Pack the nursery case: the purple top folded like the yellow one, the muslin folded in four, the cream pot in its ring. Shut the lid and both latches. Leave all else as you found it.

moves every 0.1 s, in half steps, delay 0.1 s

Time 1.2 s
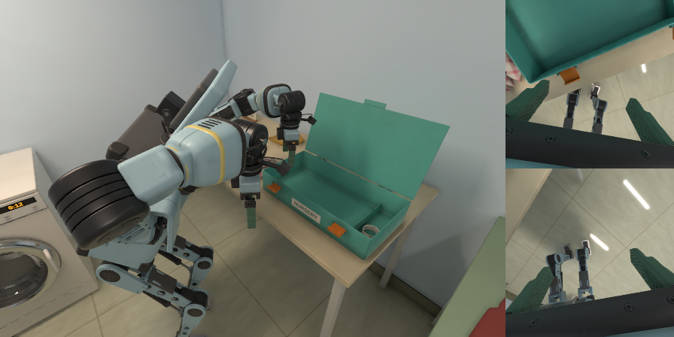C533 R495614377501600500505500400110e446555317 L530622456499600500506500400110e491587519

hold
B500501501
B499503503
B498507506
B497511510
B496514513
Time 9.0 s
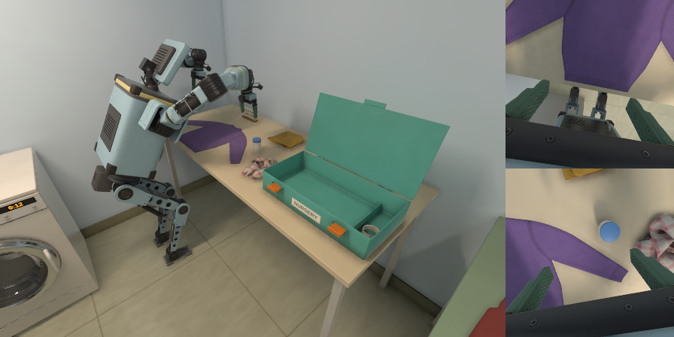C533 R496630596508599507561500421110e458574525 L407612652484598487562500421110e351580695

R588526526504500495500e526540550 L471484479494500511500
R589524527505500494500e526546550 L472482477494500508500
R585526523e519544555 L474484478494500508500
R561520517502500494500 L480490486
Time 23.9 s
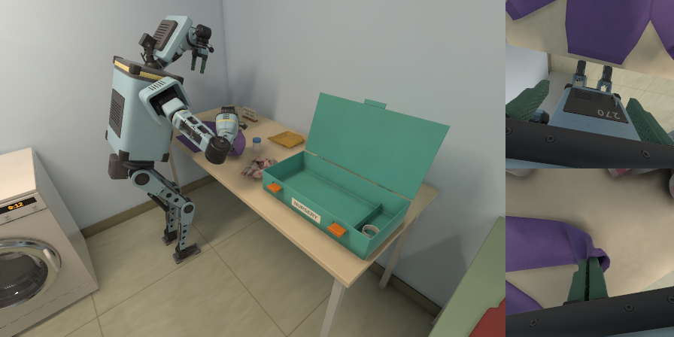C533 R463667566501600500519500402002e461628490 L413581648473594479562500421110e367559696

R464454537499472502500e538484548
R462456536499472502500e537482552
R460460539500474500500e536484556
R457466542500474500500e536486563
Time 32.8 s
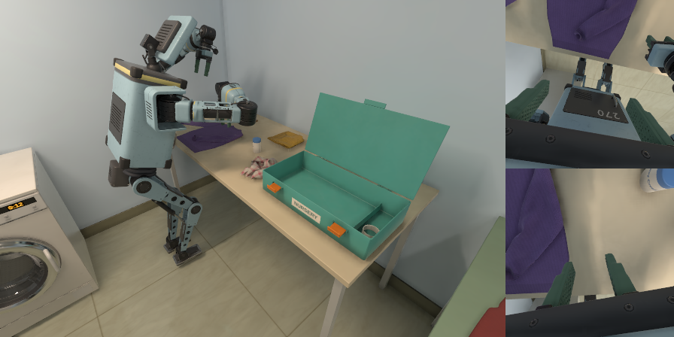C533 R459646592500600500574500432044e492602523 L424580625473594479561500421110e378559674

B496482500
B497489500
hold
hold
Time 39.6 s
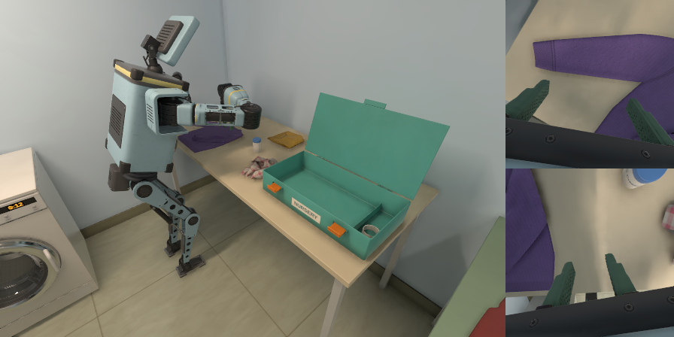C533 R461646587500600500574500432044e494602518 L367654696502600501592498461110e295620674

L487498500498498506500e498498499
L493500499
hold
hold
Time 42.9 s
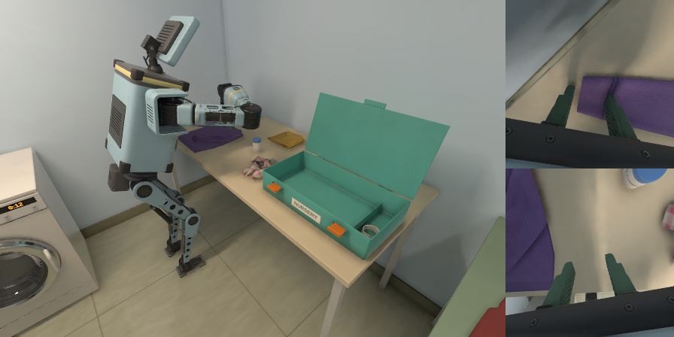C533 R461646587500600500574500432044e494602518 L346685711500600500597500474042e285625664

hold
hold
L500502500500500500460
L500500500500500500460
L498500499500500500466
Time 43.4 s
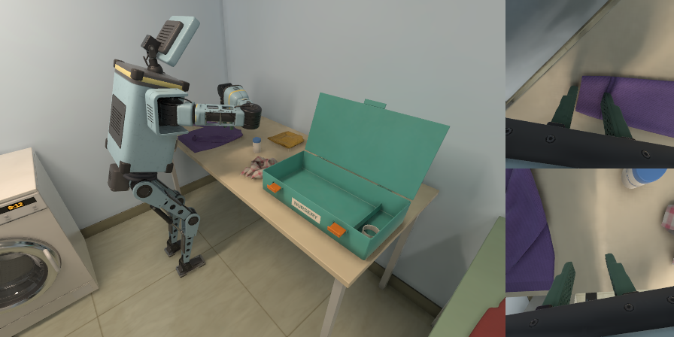C533 R461646587500600500574500432044e494602518 L346685711500600500597500474012e285625664

L497502500
L500504500
L500506500
hold
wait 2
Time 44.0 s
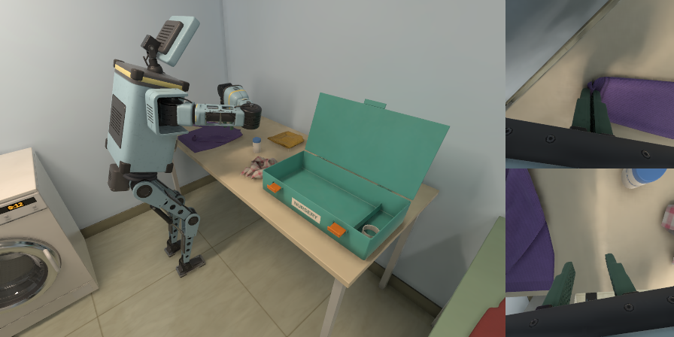C533 R461646587500600500574500432044e494602518 L346685711500600500597500474002e285625664

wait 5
L505488494500502500500
L513476487500506500500
L516468484500506500500
L516466484500506500500
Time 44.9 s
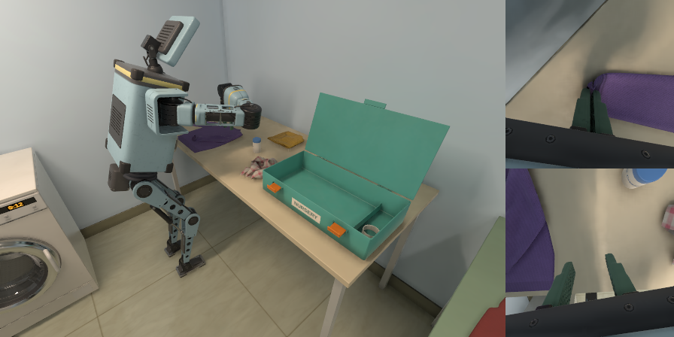C533 R461646587500600500574500432044e494602518 L348681708500600501596500471002e285624665

L516466484498508499500
L516468484
L509480492500504500500
L503494497
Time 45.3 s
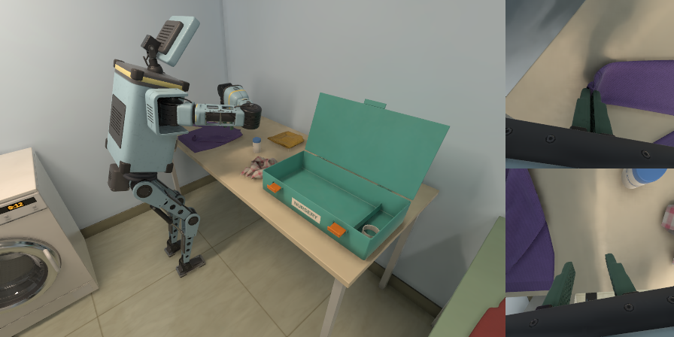C533 R461646587500600500574500432044e494602518 L351675706500600500594500467002e285622666

hold
hold
L511484483500510500500
L525466466499522502500
L530458460499526502500
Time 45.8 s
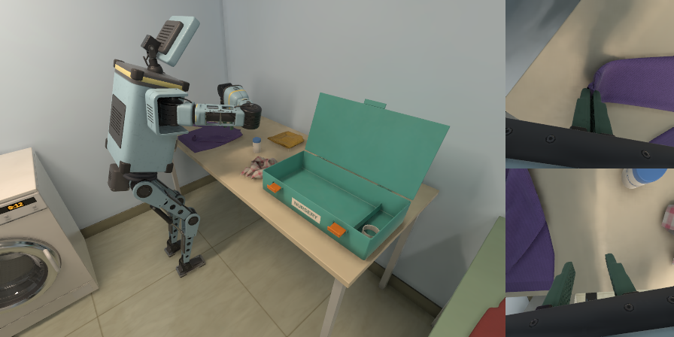C533 R461646587500600500574500432044e494602518 L353672703500600500592500462002e285620667

L529460459500526500500
L529462459500526500500
L529462459498526499500
L531468456498526499500
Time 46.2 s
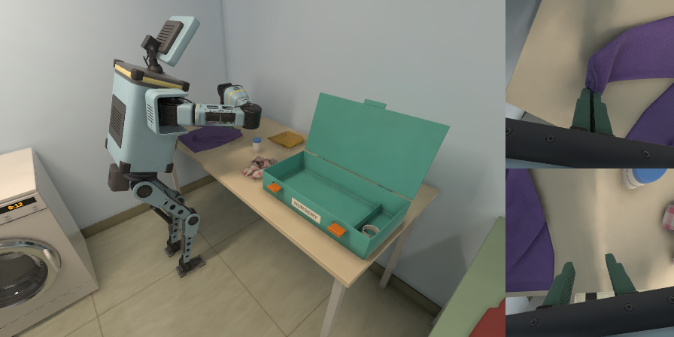C533 R461646587500600500574500432044e494602518 L359663694500600500583501444002e287615670

L535474451500526500500
L537474450500526500500
L537474450498526499500e530496520
L537476450498526499500
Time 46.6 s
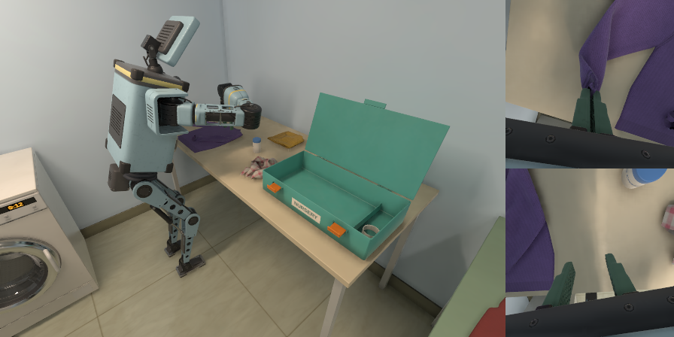C533 R461646587500600500574500432044e494602518 L367657683500600500570501429002e291611675

L538476448500526500500e546530517
L538476448500526500500e549520520
L537480450499526502500e550514521
L534492450499526502500e544512519
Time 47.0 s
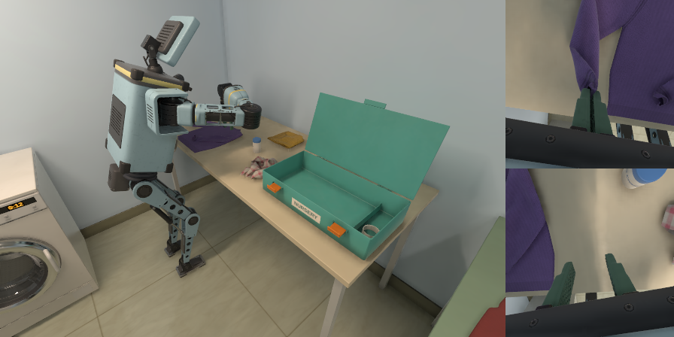C533 R461646587500600500574500432044e494602518 L376652670499600500553500415002e302616679

L532506449498526499500e541510513
L531514447498524499500e542510512
L531516450500524500500e547510513
L531514450500526500500e549508513
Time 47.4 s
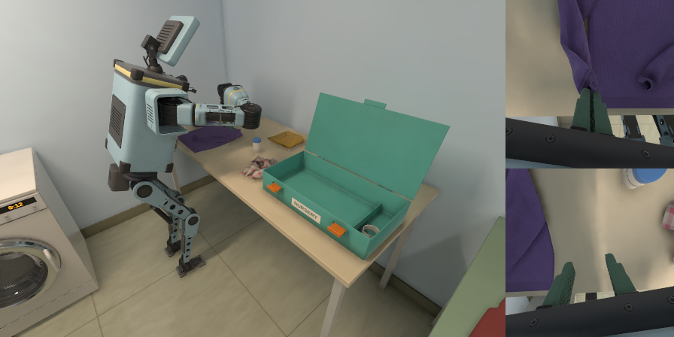C533 R461646587500600500574500432044e494602518 L382654659499600500536500407002e312618682

L531514447498526499500e548506511
L531514447498524499500e554504511
L529516449500524500500e558504509
L527524449506524499500e557510503
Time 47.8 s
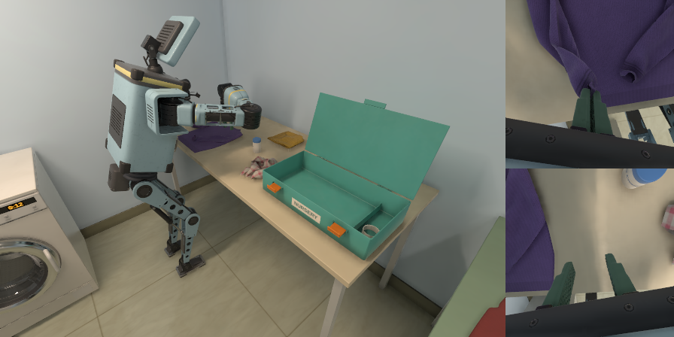C533 R461646587500600500574500432044e494602518 L389657648499600500517500402002e324619684

L522534451510524501500e558512502
L518538453511526499500e560508500
L518538453511526499500e562512497
L521538453511524499500e568510494
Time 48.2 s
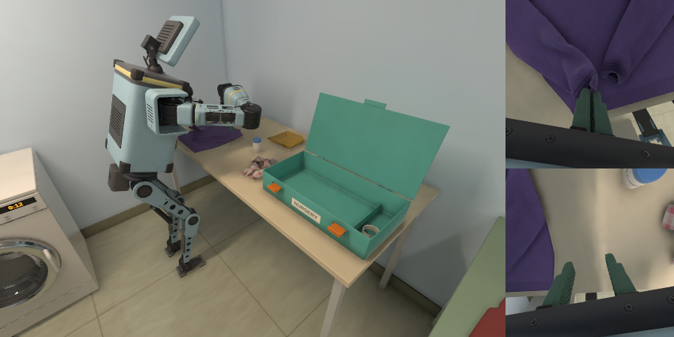C533 R461646587500600500574500432044e494602518 L393664638500600507501507400002e337622684

L520538454513522500500e573504490
L516536462517518498500e573504488
L513536466521514497500e574506483
L511536468524510496500e576508477
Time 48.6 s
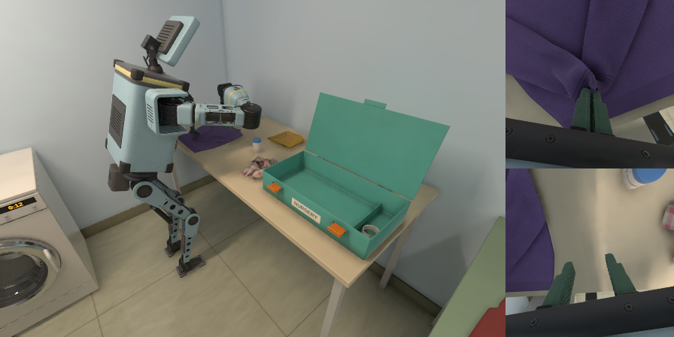C533 R461646587500600500574500432044e494602518 L397674628503598521485521403002e354623681

L513532469524510496500e578506472
L513532469524510496500e579506467
L513532472522510495500e576506465
L507518482513508497500e548502477
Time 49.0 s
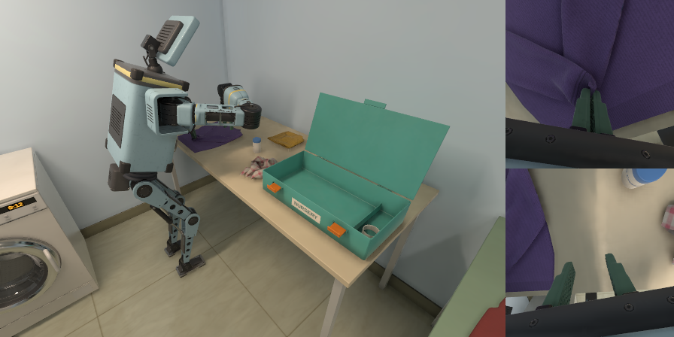C533 R461646587500600500574500432044e494602518 L400680622508593536479537409002e371625674

hold
L500500500500500500500
hold
hold
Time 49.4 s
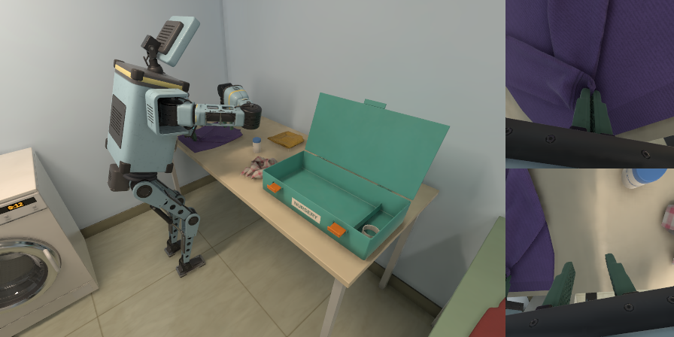C533 R461646587500600500574500432044e494602518 L400682621510591539478540411002e373625673

L500500500500500500522
hold
hold
hold
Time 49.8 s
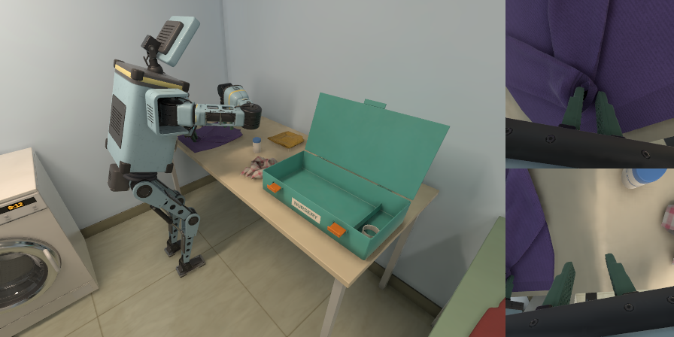C533 R461646587500600500574500432044e494602518 L400682621510591539478540411024e373625673

hold
hold
L495490481497500500500e518490494
L492480462492500501500e533480488
L497466466485494503500e526464500
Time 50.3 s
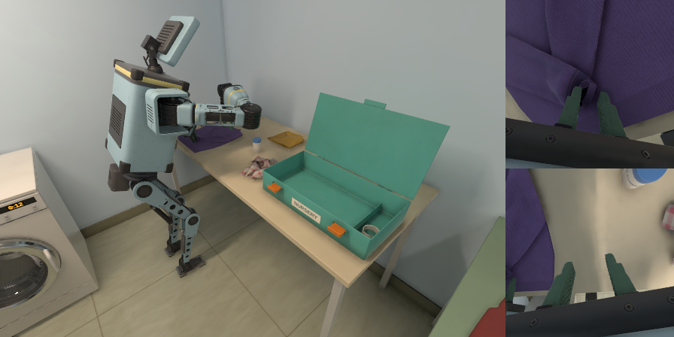C533 R461646587500600500574500432044e494602518 L399679617510593537478538410024e377623672

L502454478476488506500e507452516
L506448484472484505500e496442523
L508450481473482504500e496446520
L516458477480478502500e506466505
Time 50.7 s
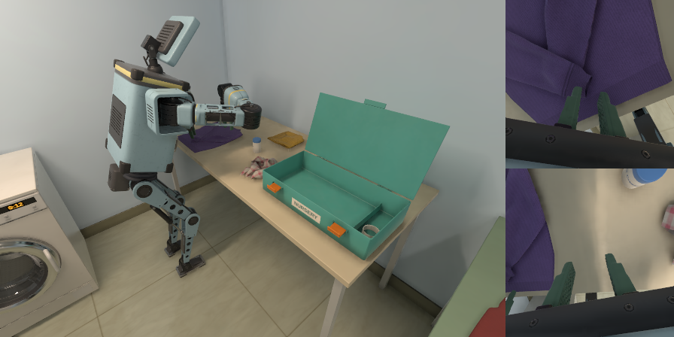C533 R461646587500600500574500432044e494602518 L400669612503598519487520403024e377611675

L524470471489474501500e520490491
L528474469493470499500e530496483
L528474469491470498500e531484484
L527474471491470498500e530470486
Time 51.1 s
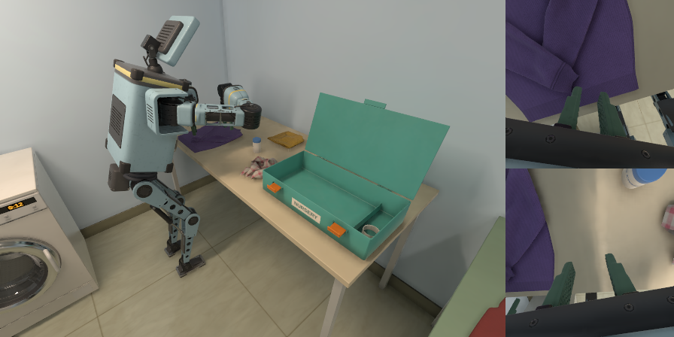C533 R461646587500600500574500432044e494602518 L406662606500599512509512401024e383608673

L527474471491470498500e527476483
L530474470494470498500
L528476469493470499500
L528474469491470498500
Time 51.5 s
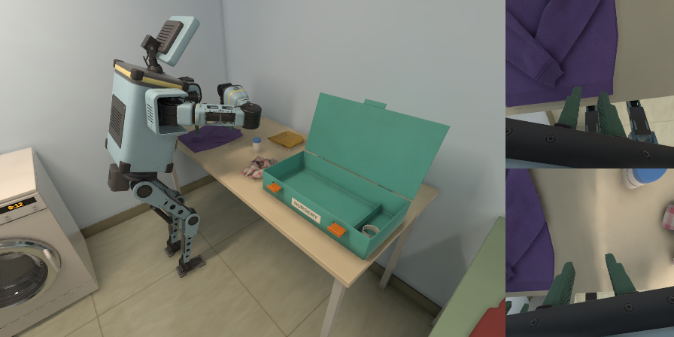C533 R461646587500600500574500432044e494602518 L412657599499600507532507405024e389605669

L530474470491470498500
L529474472491470498500
L526476472494472498500
L515486482496484499500
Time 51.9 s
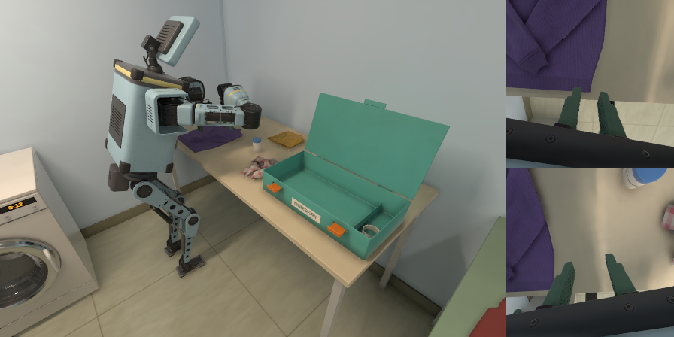C533 R461646587500600500574500432044e494602518 L419651592499600501554501416024e394604664

hold
hold
hold
L500500500
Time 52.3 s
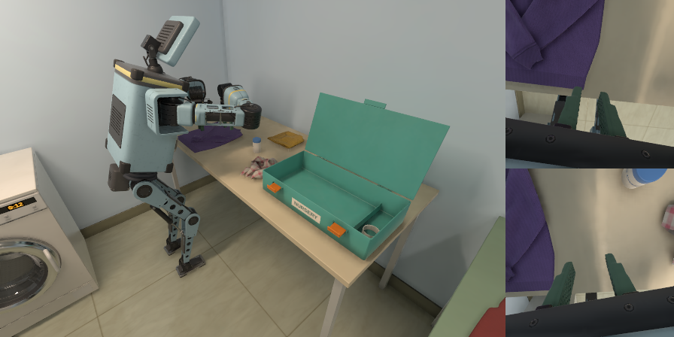C533 R461646587500600500574500432044e494602518 L419650592500600500554500416024e394604664

B501504500
B502510500
B502517500
B503523500
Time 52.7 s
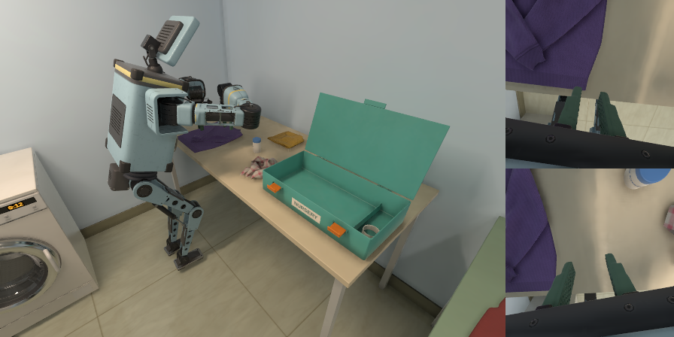C533 R459646590500600500574500432044e492602521 L417650595499600500554500416024e392604667

B505527501
B505531501
L502500501 B505533500
B505533500
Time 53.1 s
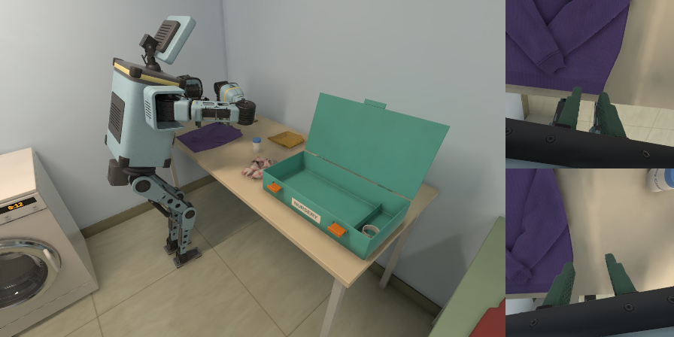C533 R453646602500600500574500433044e486602533 L411651607499600500554500416024e385604679

B505532501
B505530501
B505526500
B504520500
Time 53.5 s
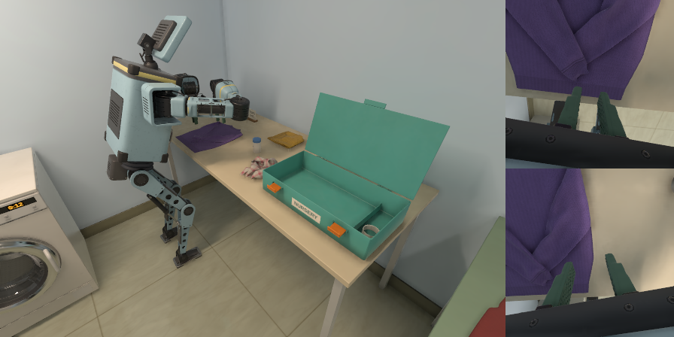C533 R446646615500600500574500433044e479602546 L404650619500600500554500416024e379604691

B502514500
B501507500
hold
hold
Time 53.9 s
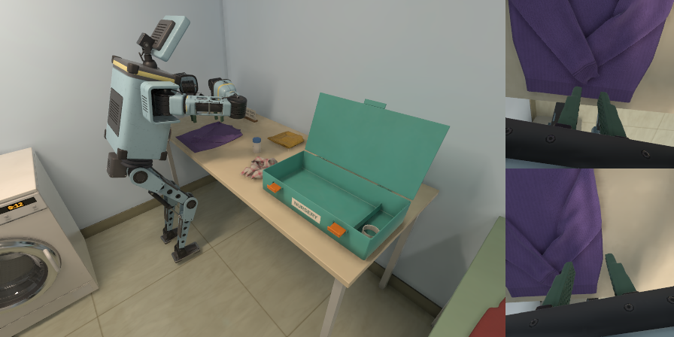C533 R444646618500600500574500433044e478602549 L402650623500600500554500416024e377604695

hold
hold
hold
R517506517509498492500 L507506480500498500520
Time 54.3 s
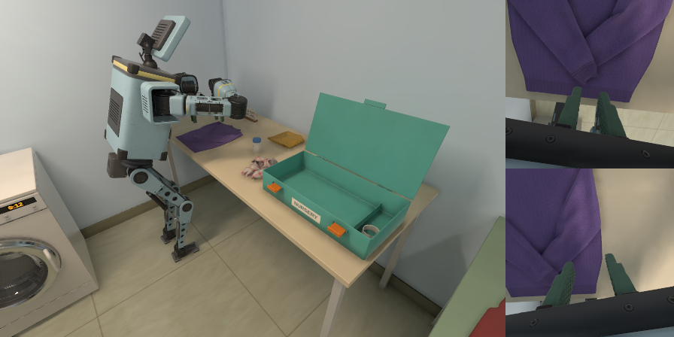C533 R444646618500600500574500433044e478602549 L402650623500600500554500416024e377604695

R536512532518496484500 L515512457500496500500
R543514536523496482500 L518514450500496500500
R542512537524496481500 L518514450500496500500
R539510538524494481500 L517514452500494500500
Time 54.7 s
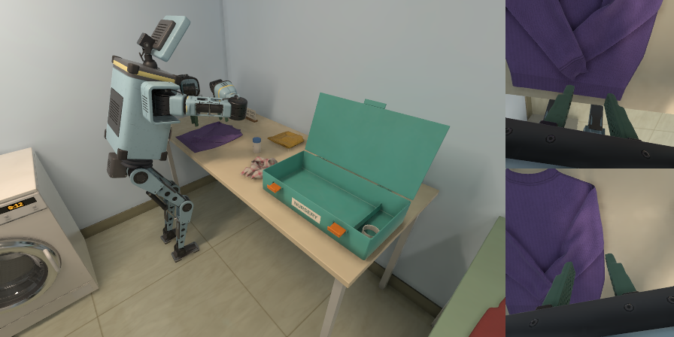C533 R453649625513598515576500435044e478604547 L406653613499600500557500418044e384606686

R539510538524494481500 L517512452
R539510538524496481500 L517512452500496497500
R539510538524496481500 L515514450500494497500
R540510539524496481500e499508489 L515514450
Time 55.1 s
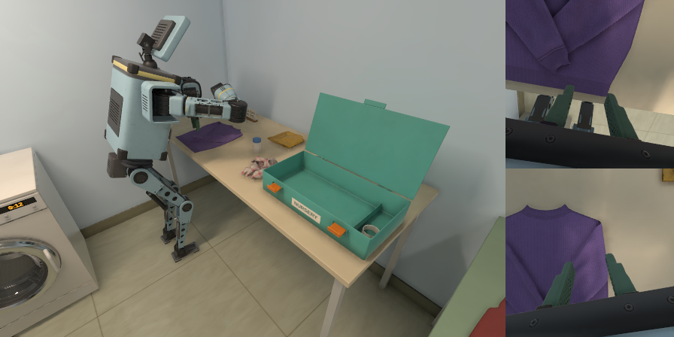C533 R462651634526591533578500438044e477607545 L410656602500600500560500420044e390608676

R539510535521496484500 L516512456500496500500
R522504521513496490500 L509508474
R508502506 L502504491
R499498502501500498500
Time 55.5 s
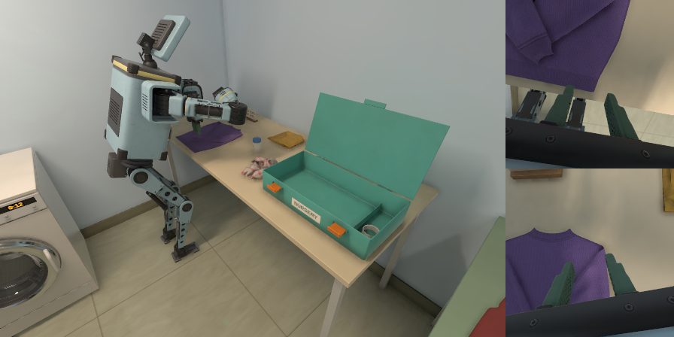C533 R467652638532585542580500440044e477608543 L412658595500600500561500421044e393609670

hold
R500500500
hold
hold
R506520499491506508494 L499514494500500500492
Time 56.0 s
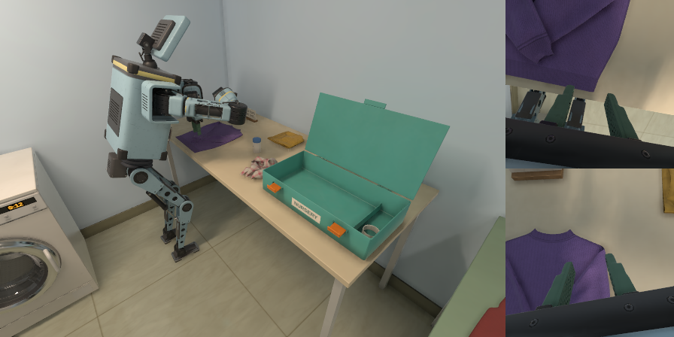C533 R467652639532585542580500440044e477608543 L412658596500600500561500421044e393609670

R513542500483512517500 L496530489
R514550502479514522500 L496538486
R516546500478514521500 L497538487
R514546499479514519500 L496536486
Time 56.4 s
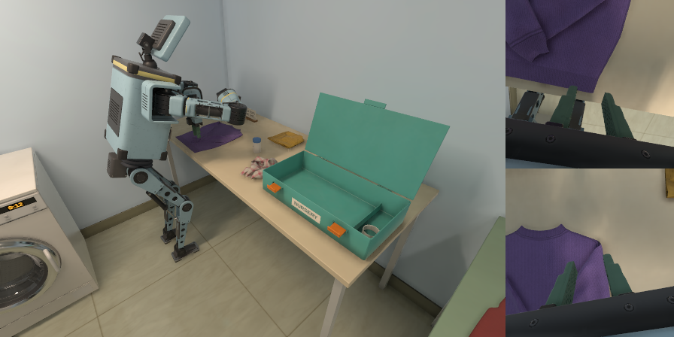C533 R469661639524593529574502433038e476611549 L411664593500600500561500421036e393613667

R513546500479514519500 L496536486
R513546500478514521500 L496536486
R513544500479512522500e491508536 L495536488
R513544500481512520500 L495536488e501514490
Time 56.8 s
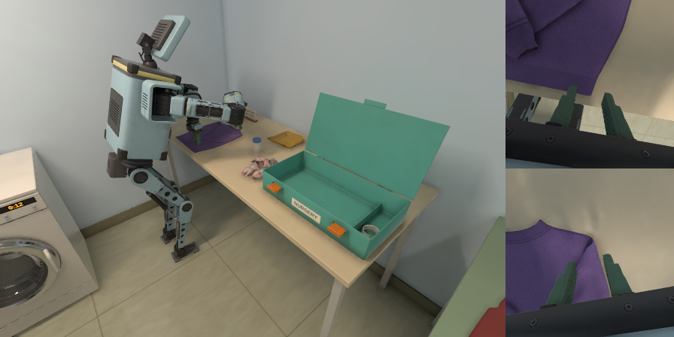C533 R472671639510599511567501425038e474613557 L410673590500600500561500421036e392618665

R513540500480512517500 L497534487e499512492
R508526499488508511500 L498520493499500502500e499508494
hold
L500500500
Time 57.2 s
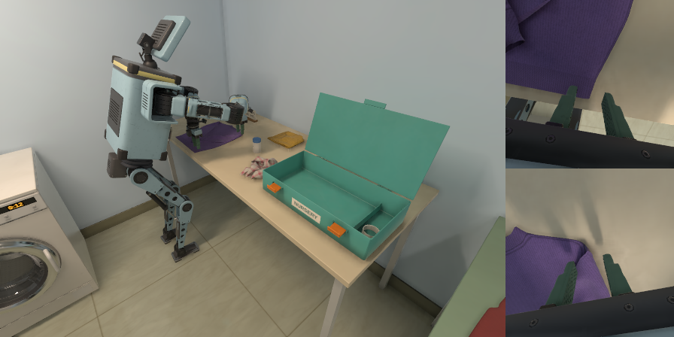C533 R475678639500600500561500421038e472615562 L409678588500600500561500421036e392620663

hold
hold
R500500500
R500506500 L500508500
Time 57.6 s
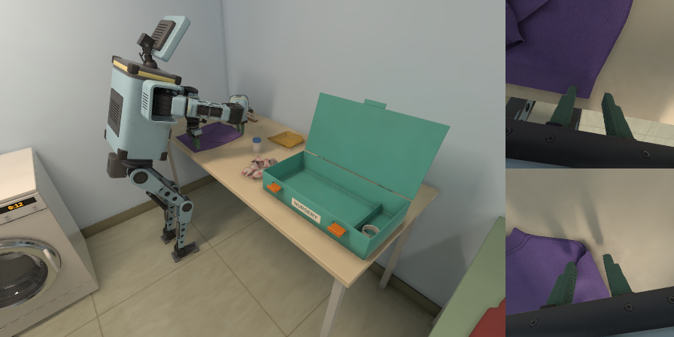C533 R475678639500600500561500421038e472615562 L409678588500600500561500421036e392620663

R500518500 L500520500
R499528502 L500528500501500498500
R499530502 L500530500
R498522499 L498522499
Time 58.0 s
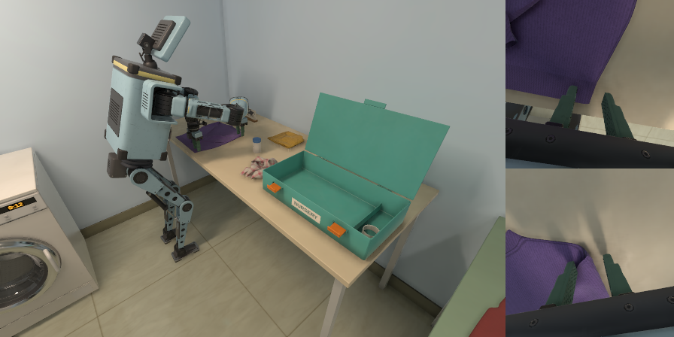C533 R475683639500600500561500421038e471618562 L409684588500600500561500421036e391622663

hold
R500502500 L500502500
hold
L500500500
hold
L500500500
R500502500 L500502500
R500504500 L500504500
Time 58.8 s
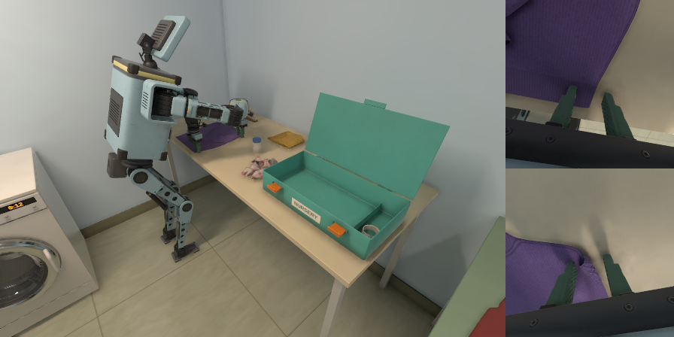C533 R474684639500600500561500421038e471618562 L409685588500600500561500421036e391623663

R500506500 L500506500
L500506500
L500506500
hold
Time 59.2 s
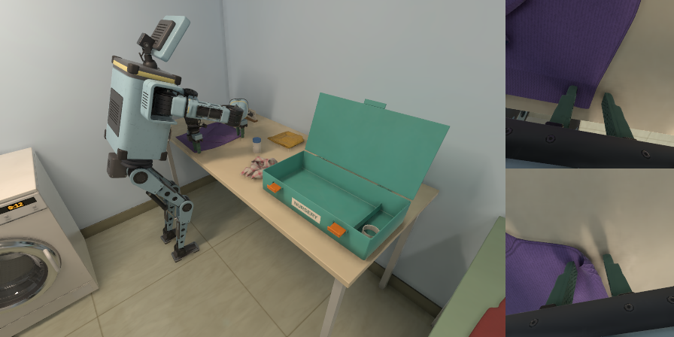C533 R474684639500600500561500421038e471618562 L409686588500600501561500421036e391623663

R500506500
hold
L500504500
hold
hold
R500506500498500499462 L500504500498500499463
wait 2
R503504497
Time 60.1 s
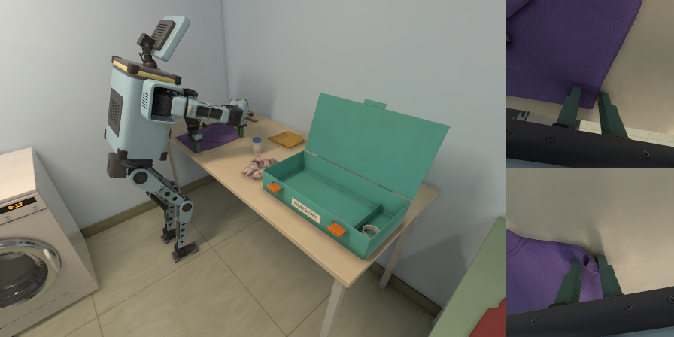C533 R474684639500600500561500421010e471619563 L409686588500600500561500421012e391623663

hold
R501506498
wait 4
L502506501
hold
hold
R499498502497500495500 L497496503495500496500
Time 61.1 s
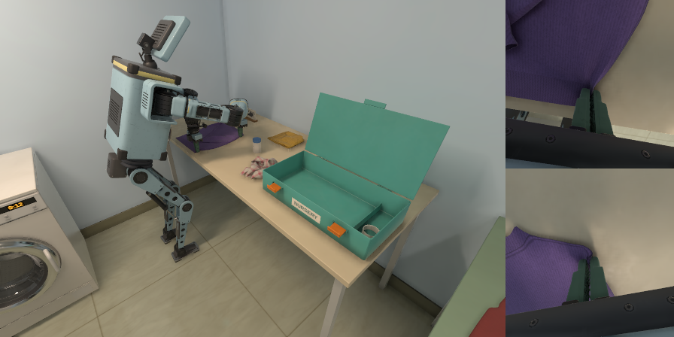C533 R474684639500600500561500421004e471619563 L409686588501600500561500421003e391623663

R498488506493500489500 L495486506492500494500
R495480509492500488500 L494478508489500494500
R494478511492500488500 L492476506488500493500
R491480511492500485500 L491480508488500490500
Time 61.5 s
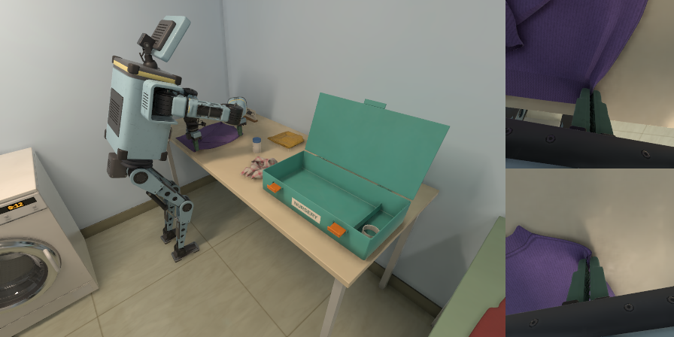C533 R473681640508599494561490421004e470616567 L408681590506600492561490421003e389623669

R491480514490500484500 L490482512486500488500
R490480515490500484500 L488482514485500490500
R491482514490502484500 L488484514486500491500
R495488509493502489500 L494490508492498494500
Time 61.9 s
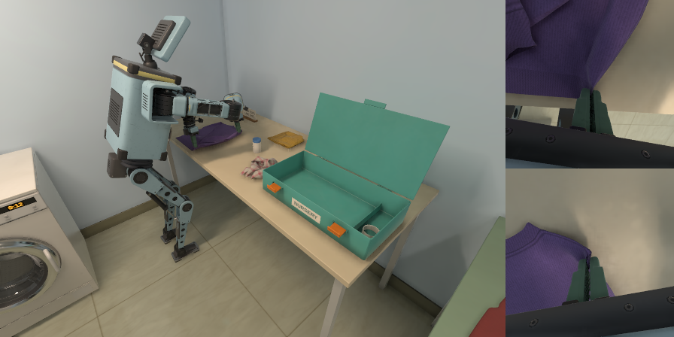C533 R471677643519597488559479422004e467613574 L406678592513598483560479423003e384623678

hold
hold
hold
hold
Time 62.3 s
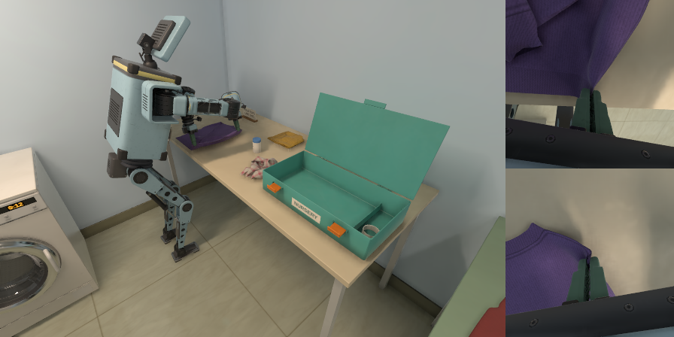C533 R471676644522597486557476422004e467613575 L405677592515597481560476424003e383624679

hold
hold
R495494506495500493500 L493494505494502495500
R491488514490500487500 L488488511486502491500
